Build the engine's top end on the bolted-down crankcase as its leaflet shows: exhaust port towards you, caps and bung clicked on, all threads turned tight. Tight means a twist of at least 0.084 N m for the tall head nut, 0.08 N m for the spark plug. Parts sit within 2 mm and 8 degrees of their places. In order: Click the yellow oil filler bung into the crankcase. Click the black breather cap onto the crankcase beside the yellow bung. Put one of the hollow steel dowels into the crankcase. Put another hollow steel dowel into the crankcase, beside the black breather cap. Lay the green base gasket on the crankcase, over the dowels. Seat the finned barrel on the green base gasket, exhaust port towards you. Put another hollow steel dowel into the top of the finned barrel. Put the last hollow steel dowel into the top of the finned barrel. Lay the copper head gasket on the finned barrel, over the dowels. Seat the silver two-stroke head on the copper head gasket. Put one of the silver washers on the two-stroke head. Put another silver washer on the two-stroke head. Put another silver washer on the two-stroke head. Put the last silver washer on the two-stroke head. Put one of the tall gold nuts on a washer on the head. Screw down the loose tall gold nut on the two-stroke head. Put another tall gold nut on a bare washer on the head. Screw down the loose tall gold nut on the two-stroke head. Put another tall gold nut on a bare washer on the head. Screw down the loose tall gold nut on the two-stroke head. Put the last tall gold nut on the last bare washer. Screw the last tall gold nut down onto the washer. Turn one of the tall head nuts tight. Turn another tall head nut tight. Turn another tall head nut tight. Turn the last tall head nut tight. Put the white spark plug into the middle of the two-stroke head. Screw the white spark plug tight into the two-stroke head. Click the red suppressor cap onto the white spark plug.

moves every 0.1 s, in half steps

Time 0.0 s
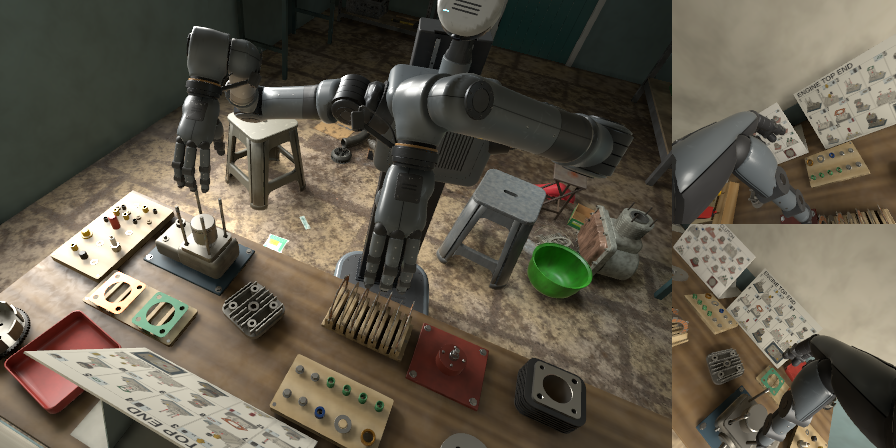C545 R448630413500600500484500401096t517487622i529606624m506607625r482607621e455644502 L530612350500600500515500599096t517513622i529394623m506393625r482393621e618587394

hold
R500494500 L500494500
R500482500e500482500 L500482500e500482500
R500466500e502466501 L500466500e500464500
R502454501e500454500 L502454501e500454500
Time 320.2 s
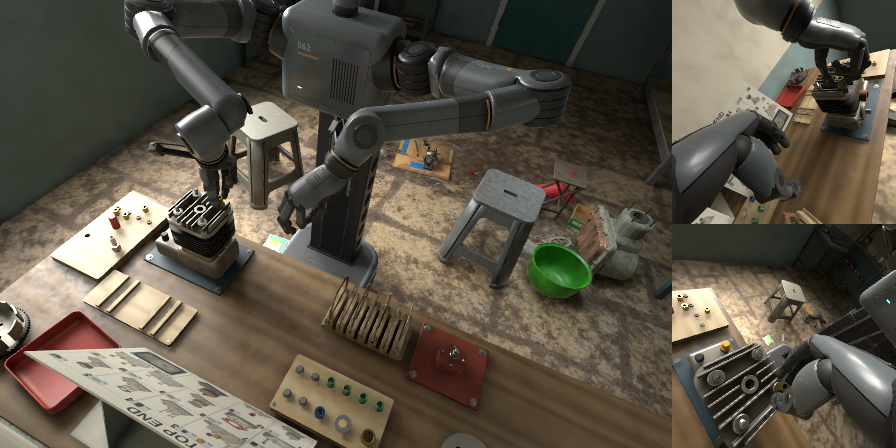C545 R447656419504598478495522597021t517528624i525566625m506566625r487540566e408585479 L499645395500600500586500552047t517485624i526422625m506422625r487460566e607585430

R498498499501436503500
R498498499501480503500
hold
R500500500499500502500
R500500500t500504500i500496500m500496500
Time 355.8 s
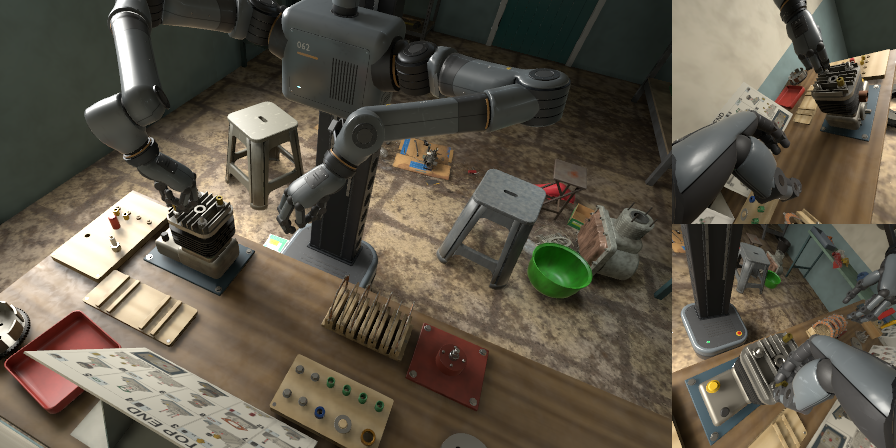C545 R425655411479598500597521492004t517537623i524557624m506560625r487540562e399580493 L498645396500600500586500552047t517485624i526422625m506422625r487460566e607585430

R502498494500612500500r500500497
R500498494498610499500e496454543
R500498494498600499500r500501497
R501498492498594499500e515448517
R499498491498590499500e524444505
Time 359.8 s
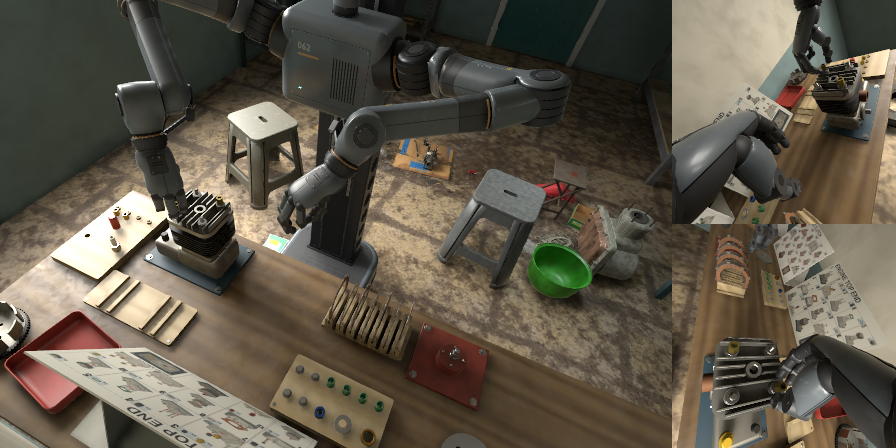C545 R426655411489598517549520415021t517528623i525565625m506565625r487540567e398570503 L499645396500600500586500552047t517485624i526422625m506422625r487460566e607585430

R500500504502404501500
R500500504503398499500
R500502504503392499500e507540455
R500502504502386501500
R499500504502382501500e523532442
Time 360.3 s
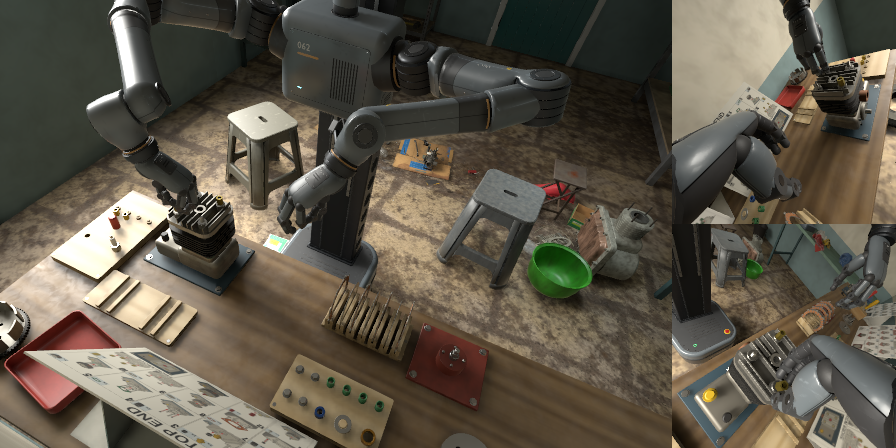C545 R425655411479598499598521495021t517528623i525565625m506565625r487540567e398581494 L499645395500600500586500552047t517485624i526422625m506422625r487460566e607585430

R499500504504384501500
R499500504504384501500e532518446
R497500503504384501500
R495500502501382503500e529508460
R495502502501382503500
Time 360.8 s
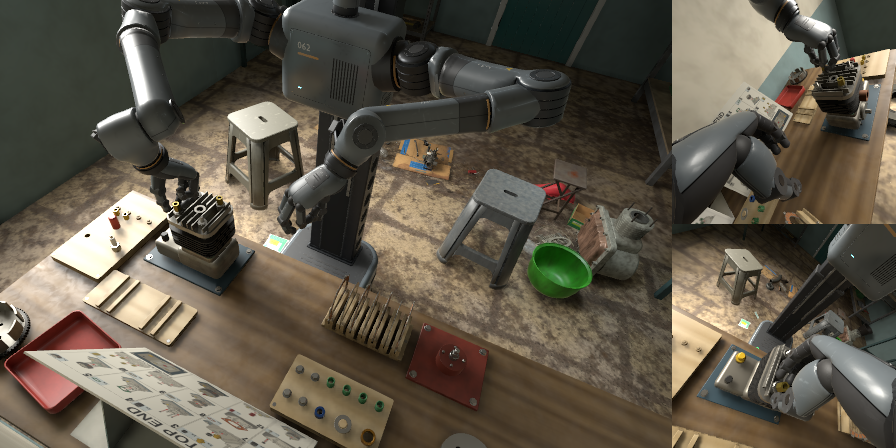C545 R425655411491597480548522585021t517528623i525565625m506565625r487540567e405586482 L499645395500600500586500552047t517485624i526422625m506422625r487460566e607585430

R496500500503384503500e519500480
R496500500503382503500
R496498499501408503500
R498498499501456503500
hold
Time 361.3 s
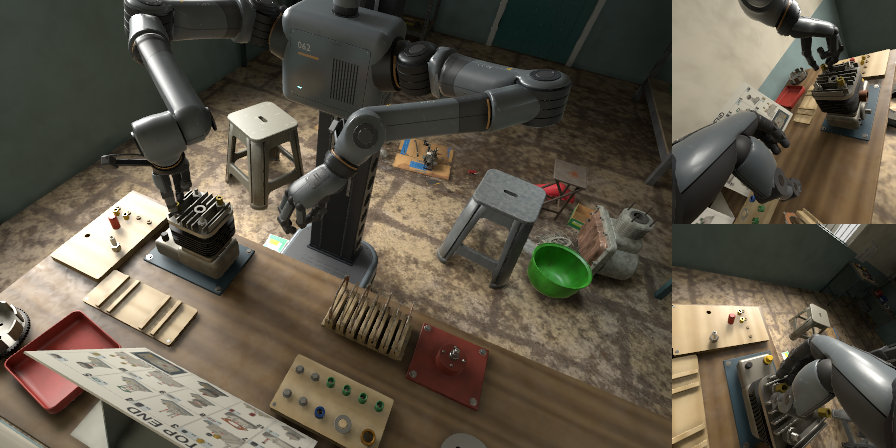C545 R425655411506598479477522595021t517528623i525565625m506565625r487540567e407586480 L499645396500600500586500552047t517485624i526422625m506422625r487460566e607585430

hold
hold
Rt500504500i500495500m500495500
R501498498499498502500
Rt500504500i500495500m500495500
R500498500500508500500t500504500i499495500m500495500
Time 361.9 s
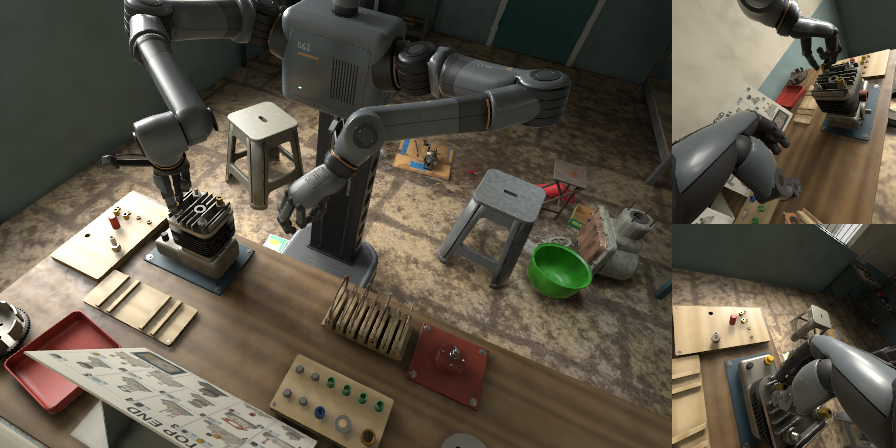C545 R425655411505598479476521595013t517532623i525561625m506561625r487540567e407586479 L499645396500600500586500552047t517485624i526422625m506422625r487460566e607585430

R501500503500550500500i500495500m500499500e503496499
R504500501498592499500t500504500i499494500
R504500500498612499500t500499500i499494500e493502508
R504502501500616500500t500503499i500498499m500496498
R504500500498616499500t501510497i500495497m500493497r500500498e479494526
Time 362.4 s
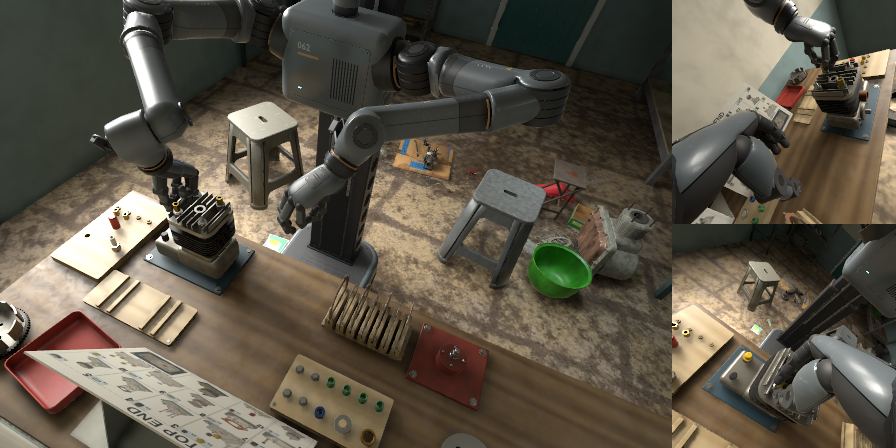C545 R425655411490598480542522588008t517533624i524555626m506561625r487540567e406586481 L499645395500600500586500552047t517485624i526422625m506422625r487460566e607585430

R505500498498618499500t502517494i499493496m500490496r500500497
R506500496498616499500t502517493i499492496m500489495e472484543
R504500495498616499500t502516494m500488495r500500497
R503500493496616499500i500494498r500500497e472474554
R501500492496614499500t501515495e479466554
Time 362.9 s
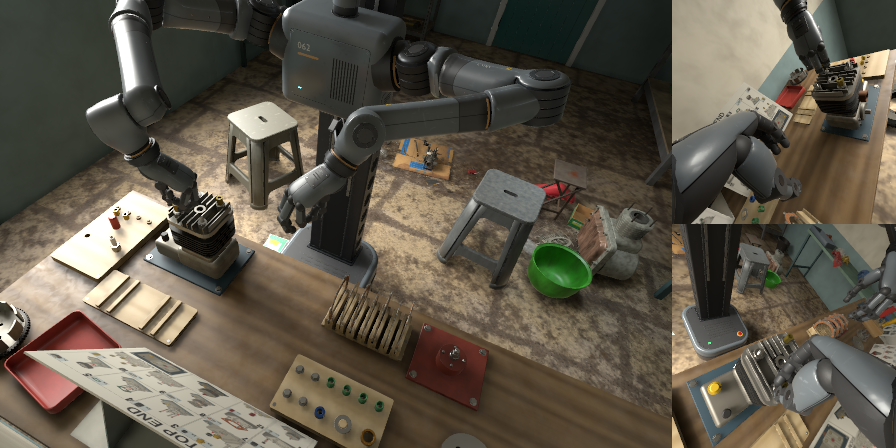C545 R426655412478598500598522502002t518537622i524552623m506560625r487540563e399582493 L499645396500600500586500551047t517485624i526422625m506422625r487460566e607585430

R499498491497612501500m500488495r500500497e487460549
R497500490497610501500e494460543
R497500490497602501500e503456531
R495500491497594501500t500516494m500488495r500501498e512452520
R492500493497590501500e515454510
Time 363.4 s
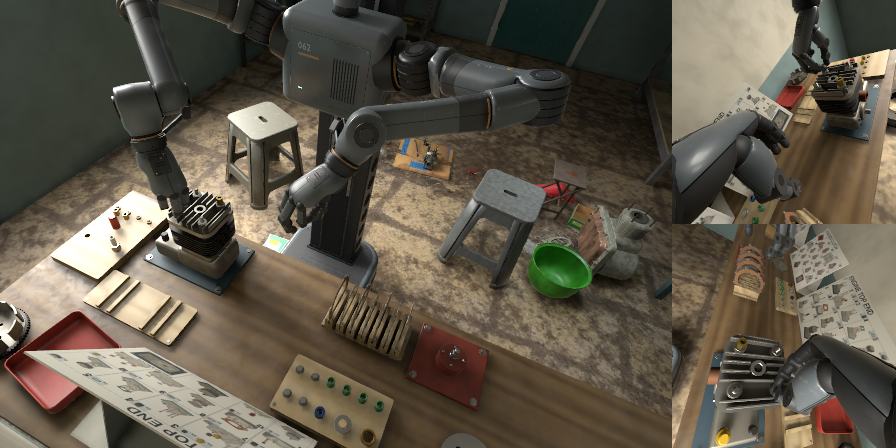C545 R427655411488598517553521418002t518537623i524551623m506560625r487540559e398570502 L499645396500600500586500552047t517485624i526422625m506422625r487460566e607585430

R492500493497590501500e516462504
R491500494497588501500m500488494r500501498e508484501
R491500494499596502500e497510497
R489500496499608502500
R488500497499616502500
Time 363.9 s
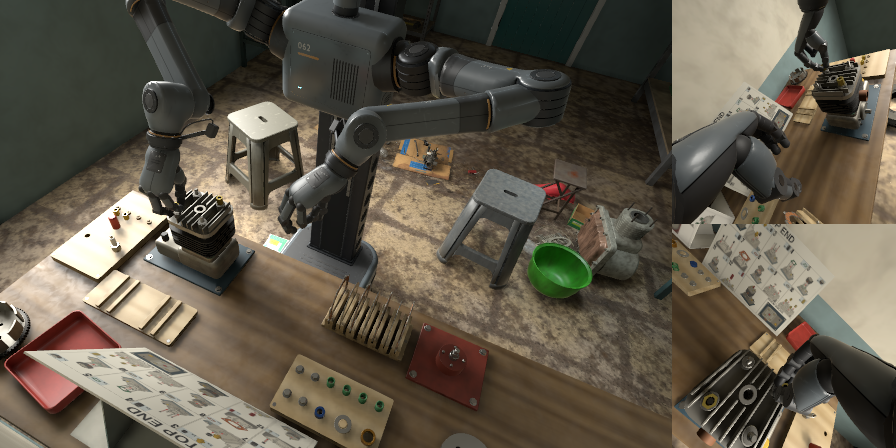C545 R427655410509598519460520411002t517536623i524551623m506559625r487542556e400567501 L499645396500600500586500552047t517485624i526422625m506422625r487460566e607585430

R489498500499616502500e526490457
R488498502499618502500e533488451
R490500503499618502500e539492446 L497500501
R491498505499616502500i500497498m500488494r500501500e539500446
R493498506500618500500e537504450
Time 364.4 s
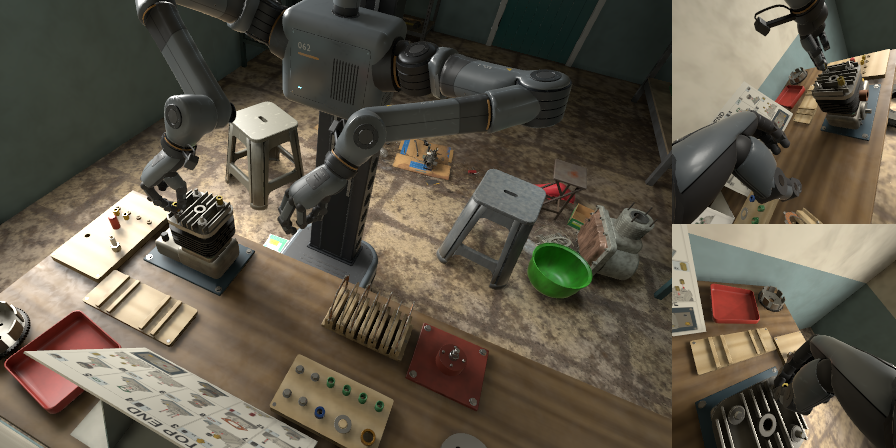C545 R426655409521598502403521484002t517536623i524551623m506559625r487542556e409566488 L499645395500600500586500552047t517485624i526422625m506422625r487460566e607585430

R495500507500618500500e541502452
R497500507500616500500e539504457
R500498506502586501500
R500498504502538501500
hold
